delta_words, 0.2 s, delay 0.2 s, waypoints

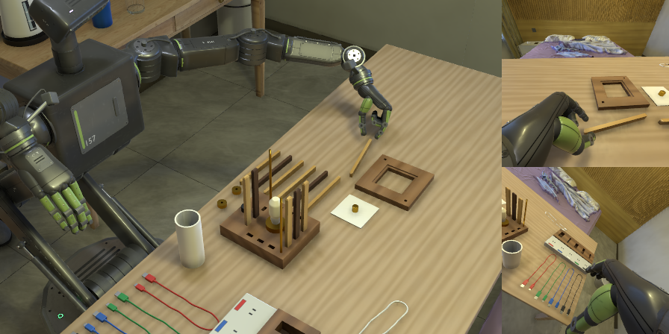R -377 820 881, 0 100 0, 80 0 -60, 96, tips 15 -12 123, 21 106 124, 4 106 125, -13 107 122, -28 104 102. L 308 1089 1454, -25 80 -55, -91 0 41, 11, tips 15 -28 124, 15 -66 126, 7 -42 72, -10 -40 65, -21 -39 59. Base. Camera 1128, -2 64 77, 100 3 0

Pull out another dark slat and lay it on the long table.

R left 1 tipaway 0 L up 5 tipaway 1 close 1t500500500i500501500m499499501r500499500l500500501 B500500500
